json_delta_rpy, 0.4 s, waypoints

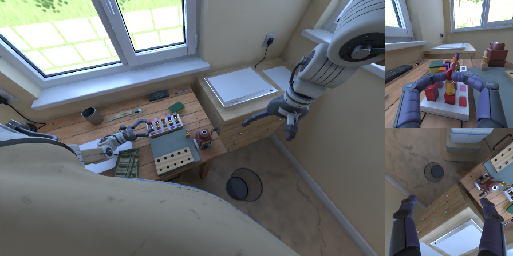R 390 -123 298, 0 0 -100, 0 100 0, 126, tips 0 -74 146, 0 74 147. L 371 399 81, 83 -56 1, -56 -83 -2, 7, tips 0 12 130, 0 -11 130. Base. Camera 81 28 676, 50 20 -84, 37 -93 0

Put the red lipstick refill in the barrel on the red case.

{"right": {"position": {"x": 0.1, "y": -0.7, "z": -0.1}, "rotation": {"roll": 0.0, "pitch": -0.1, "yaw": 0.0}}, "left": {"position": {"x": 0.4, "y": 0.5, "z": -3.4}, "rotation": {"roll": 0.7, "pitch": -0.2, "yaw": 0.0}, "grip": 0.00, "thumb": {"thumb_x": 0.0, "thumb_y": -2.6, "thumb_z": -1.2}, "index": {"index_x": 0.0, "index_y": 4.2, "index_z": -1.9}}}
